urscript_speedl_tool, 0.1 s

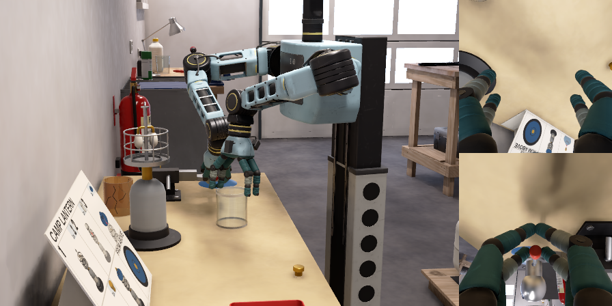R -44 531 1958, -5 86 50, -99 0 -11, 0, tips 18 -6 131, 19 7 130, -19 14 131, -19 -15 131. L 10 447 1583, -10 99 -13, 79 0 -61, 99, tips 19 58 131, 19 -57 131, -19 -57 132, -19 57 131. Base. Camera 614, 0 22 98, 100 0 0

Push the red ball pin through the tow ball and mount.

speedl(in_tool([-0.016, 0.001, 0.012, -0.05, -0.04, 0.03]), a=5) # right
rq_move(255) # right
set_thumb([0.000, 0.000, 0.000]) # right
set_index([0.000, 0.000, 0.000]) # right
set_middle([0.000, 0.000, 0.000]) # right
set_ring([0.000, 0.000, 0.000]) # right
speedl(in_tool([0.000, 0.000, 0.000, 0.00, 0.00, 0.00]), a=5) # left
rq_move(30) # left
set_thumb([0.000, 0.000, 0.000]) # left
set_index([0.000, 0.000, 0.000]) # left
set_middle([0.000, 0.000, 0.000]) # left
set_ring([0.000, 0.000, 0.000]) # left
set_base([0.000, 0.000, 0.00])
